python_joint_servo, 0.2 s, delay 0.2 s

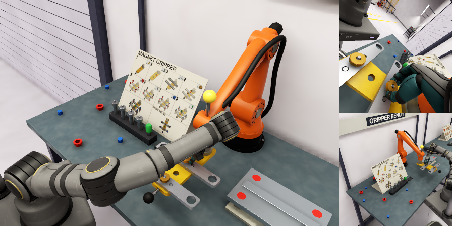R joints -119 -68 -95 61 -31 101 -93, 483 -122 169, 0 0 -100, -17 99 0, 22, tips 12 21 104, 18 56 105, 3 55 105. Torso joints 552. Base. Camera 123 -597 782, 42 68 -60, 86 -52 1
arm.servo_j([-2.073, -1.189, -1.650, 1.072, -0.545, 1.762, -1.628])
arm.gripper.move(0.022)
arm.move_thumb(0.012, 0.021, 0.104)
arm.move_index(0.018, 0.056, 0.105)
arm.move_middle(0.003, 0.055, 0.105)
torso.move(0.552)
base.move(0.000, 0.000, 0.000)

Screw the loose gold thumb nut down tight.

arm.servo_j([-1.823, -1.084, -1.645, 1.393, -0.470, 1.362, -1.247])
arm.gripper.move(0.007)
arm.move_thumb(0.015, 0.037, 0.100)
arm.move_index(0.018, 0.045, 0.102)
arm.move_middle(0.003, 0.050, 0.103)
torso.move(0.554)
